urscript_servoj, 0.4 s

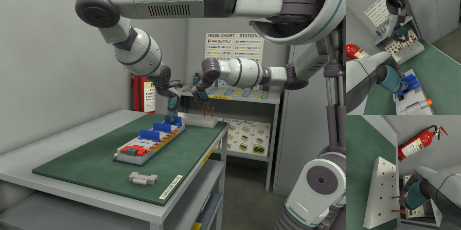R joints 60 33 -69 109 13 -101 53, 652 -124 105, -1 -43 -90, 100 -2 0, 0, tips 21 42 153, 24 72 155, 8 55 93. L joints 103 50 -124 110 69 -20 14, 600 124 89, 2 -4 -100, -54 84 -4, 0, tips 21 -46 153, 24 -70 155, 8 -55 79. Torso joints 552. Base. Camera -385 861 424, 78 -58 -25, -59 -80 2
servoj([1.0447, 0.5705, -1.2067, 1.9051, 0.2191, -1.7691, 0.9264]) # right
rq_move(254) # right
set_thumb([0.021, 0.042, 0.153]) # right
set_index([0.024, 0.072, 0.155]) # right
set_middle([0.008, 0.055, 0.093]) # right
servoj([1.7932, 0.8746, -2.1631, 1.9253, 1.2089, -0.3549, 0.2361]) # left
rq_move(255) # left
set_thumb([0.021, -0.046, 0.153]) # left
set_index([0.024, -0.070, 0.155]) # left
set_middle([0.008, -0.055, 0.079]) # left
set_torso([0.552])
set_base([0.000, 0.000, 0.0000])

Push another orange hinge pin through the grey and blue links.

servoj([1.0563, 0.5708, -1.1940, 1.9200, 0.2326, -1.7905, 0.9156]) # right
rq_move(255) # right
set_thumb([0.022, 0.052, 0.151]) # right
set_index([0.025, 0.064, 0.152]) # right
set_middle([0.008, 0.054, 0.086]) # right
servoj([1.7523, 0.9172, -2.1124, 1.9471, 1.0962, -0.3979, 0.3584]) # left
rq_move(242) # left
set_thumb([0.021, -0.039, 0.153]) # left
set_index([0.023, -0.078, 0.155]) # left
set_middle([0.008, -0.055, 0.083]) # left
set_base([0.000, 0.000, 0.0002])
